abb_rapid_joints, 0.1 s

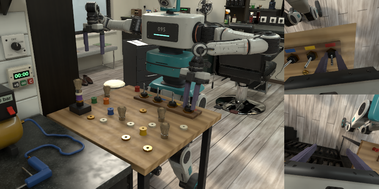R joints 113 100 -84 129 -74 114 -148, 256 -422 180, 0 0 -100, 0 100 0, 128. L joints 90 79 -97 135 77 -79 53, 362 302 40, 19 -1 -98, 7 100 0, 31. Torso joints 358. Base. Camera 1379 803 542, -74 -56 -37, -61 80 0
T_ROB_R: MoveAbsJ [113.3,100.3,-84.4,129.3,-74.3,114.4,-147.8], vmax, fine, tool0;
T_ROB_R: g_MoveTo 128.0;
T_ROB_L: MoveAbsJ [90.4,79.1,-96.9,134.7,76.7,-78.5,53.2], vmax, fine, tool0;
T_ROB_L: g_MoveTo 31.0;
Set_torso [357.8];
Set_base [0.0,0.0,0.0];

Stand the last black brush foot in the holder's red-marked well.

T_ROB_L: MoveAbsJ [90.1,79.0,-97.0,134.7,76.3,-78.3,53.3], vmax, fine, tool0;
T_ROB_L: g_MoveTo 0.0;
